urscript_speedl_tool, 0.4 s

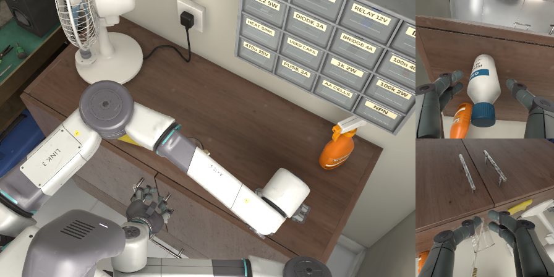R -126 1094 419, 13 68 72, -83 -32 45, 11, tips 0 -14 146, 12 14 146, -12 13 147. L 185 1068 389, 11 97 23, -89 -1 46, 75, tips 0 47 145, 12 -45 147, -12 -46 147. Camera 1950, 1 88 48, 100 -1 0

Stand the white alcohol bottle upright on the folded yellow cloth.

speedl(in_tool([0.000, 0.000, 0.000, 0.00, 0.00, 0.00]), a=5) # right
rq_move(232) # right
set_thumb([0.000, 0.000, 0.000]) # right
set_index([0.000, 0.000, 0.000]) # right
set_middle([0.000, 0.000, 0.000]) # right
speedl(in_tool([-0.001, 0.001, 0.000, 0.00, 0.00, 0.00]), a=5) # left
rq_move(131) # left
set_thumb([0.000, -0.012, 0.000]) # left
set_index([0.000, 0.013, 0.000]) # left
set_middle([0.000, 0.014, 0.000]) # left
